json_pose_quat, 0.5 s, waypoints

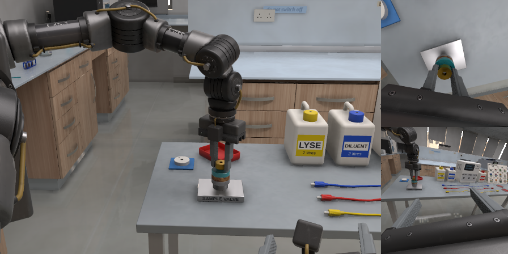R 443 -429 216, 75 66 -7, 64 -69 35, 110. L 610 38 91, 0 0 -100, 46 -89 0, 28. Camera 89 -722 537, 46 81 -35, 87 -49 0
{"right": {"position": [0.443, -0.429, 0.216], "rotation": [0.122, -0.627, -0.378, -0.671], "gripper": 0.110}, "left": {"position": [0.610, 0.038, 0.091], "rotation": [0.002, 0.972, 0.234, 0.001], "gripper": 0.028}}

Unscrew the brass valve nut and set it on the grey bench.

{"right": {"position": [0.443, -0.429, 0.215], "rotation": [0.121, -0.627, -0.377, -0.671]}, "left": {"position": [0.611, 0.038, 0.091], "rotation": [0.001, 0.720, 0.694, 0.001], "gripper": 0.000}}
